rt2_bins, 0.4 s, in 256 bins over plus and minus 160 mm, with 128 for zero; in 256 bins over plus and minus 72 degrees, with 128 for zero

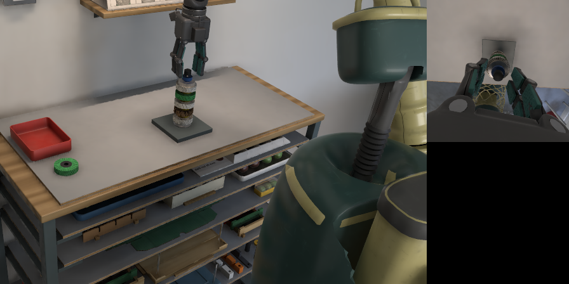R 670 68 201, 0 0 -100, 0 -100 0, 50. Camera -475 658 756, 73 -45 -52, -46 -88 12

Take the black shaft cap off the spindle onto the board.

0 128 128 128 128 128 128 231
